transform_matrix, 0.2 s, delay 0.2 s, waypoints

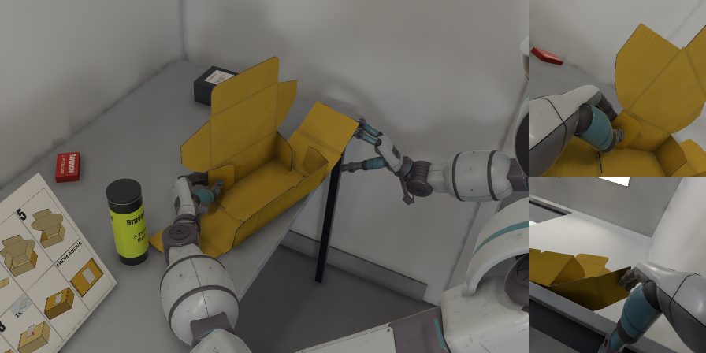R 571 -519 824, 95 28 -14, 13 4 99, 119, tips 21 -14 152, 30 129 152, 6 130 155. L 792 -175 852, -21 -94 -26, -96 25 -14, 2, tips 25 -52 151, 27 -73 153, 5 -75 156. Base. Camera 204 752 1810, 33 -69 -65, -88 -47 4
right matrix: -0.284 0.133 0.950 0.571 0.959 0.044 0.281 -0.519 -0.004 0.990 -0.139 0.824; gripper: 0.119; thumb: 0.021 -0.014 0.152; index: 0.030 0.129 0.152; middle: 0.006 0.130 0.155
left matrix: -0.193 -0.958 -0.210 0.792 -0.222 0.252 -0.942 -0.175 0.956 -0.135 -0.261 0.852; gripper: 0.002; thumb: 0.025 -0.052 0.151; index: 0.027 -0.073 0.153; middle: 0.005 -0.075 0.156
base: 0.000 0.000 0.000

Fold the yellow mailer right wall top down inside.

right matrix: -0.284 0.134 0.949 0.572 0.959 0.044 0.281 -0.516 -0.005 0.990 -0.141 0.826; gripper: 0.117; index: 0.029 0.119 0.156; middle: 0.006 0.130 0.154
left matrix: -0.192 -0.959 -0.210 0.793 -0.221 0.251 -0.943 -0.173 0.956 -0.135 -0.260 0.847; gripper: 0.000; thumb: 0.024 -0.077 0.138; index: 0.029 -0.054 0.145
